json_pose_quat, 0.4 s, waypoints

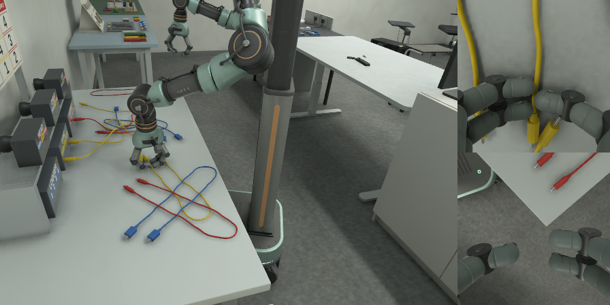R 350 -271 167, 9 1 -100, 96 -27 8, 24, tips 0 -21 130, 12 20 130, -12 20 131. L 272 406 1, 3 -10 -99, 78 63 -4, 0, tips 0 9 130, 12 -8 131, -12 -8 131. Base. Camera -40 1199 580, 7 -84 -53, -99 -12 5
{"right": {"position": [0.350, -0.271, 0.167], "rotation": [0.024, 0.795, 0.606, 0.036], "gripper": 0.024, "thumb": [0.000, -0.021, 0.130], "index": [0.012, 0.020, 0.130], "middle": [-0.012, 0.020, 0.131]}, "left": {"position": [0.272, 0.406, 0.001], "rotation": [0.034, 0.431, 0.901, -0.039], "gripper": 0.000, "thumb": [0.000, 0.009, 0.130], "index": [0.012, -0.008, 0.131], "middle": [-0.012, -0.008, 0.131]}, "base": [0.000, 0.000, 0.000]}

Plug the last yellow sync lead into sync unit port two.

{"right": {"middle": [-0.012, 0.021, 0.131]}, "left": {"position": [0.268, 0.409, 0.001], "thumb": [0.000, 0.005, 0.128], "index": [0.012, -0.001, 0.131], "middle": [-0.012, -0.001, 0.130]}}
